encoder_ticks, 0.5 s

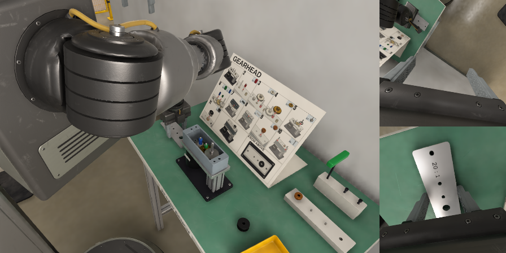R joints 72 -7 -123 59 -55 -2 -84, 502 -13 834, 0 -1 -100, 91 -41 1, 60. L joints 117 18 -110 82 -83 27 150, 582 188 1256, 0 0 -100, 0 100 0, 110. Torso joints 902. Base. Camera -92 -473 1554, 61 41 -68, 55 -83 0
2862,1963,652,2724,1417,2027,1091,60,3378,2257,799,2976,1100,2352,3758,110,902,0,0,2048

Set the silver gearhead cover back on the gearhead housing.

2891,1977,671,2775,1395,2019,1116,50,3378,2257,799,2978,1100,2351,3760,110,902,0,0,2048
